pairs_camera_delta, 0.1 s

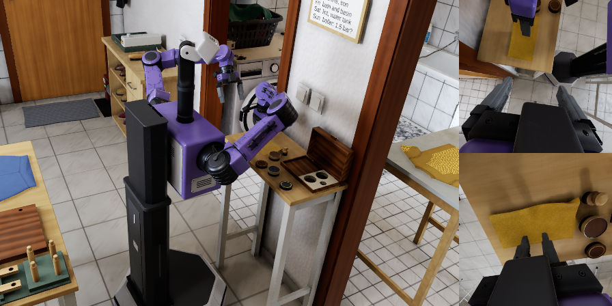R 144 -86 1976, -7 85 53, 49 49 -72, 28. L 12 -255 2040, 18 98 9, -87 20 -45, 94. Base. Camera 1011, 8 -85 -53

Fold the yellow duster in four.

R: position x=+1 y=+19 z=+14 | L: position x=+0 y=+0 z=+0 | base forward=+0 left=+0 turn_left=+0.0
